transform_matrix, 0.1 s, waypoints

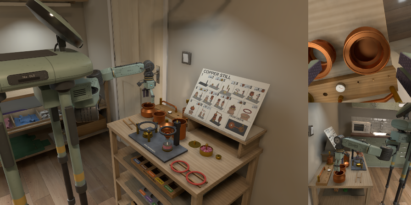R 747 195 130, 0 0 -100, 24 97 0, 120. Base. Camera -121 -1011 715, 56 74 -38, 80 -61 0
matrix: -0.970 0.245 -0.005 0.747 0.245 0.970 -0.003 0.195 0.004 -0.004 -1.000 0.130; gripper: 0.120
base: 0.000 0.000 0.000

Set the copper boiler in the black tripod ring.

matrix: -0.970 0.242 0.001 0.751 0.242 0.970 0.005 0.210 0.000 0.005 -1.000 0.106
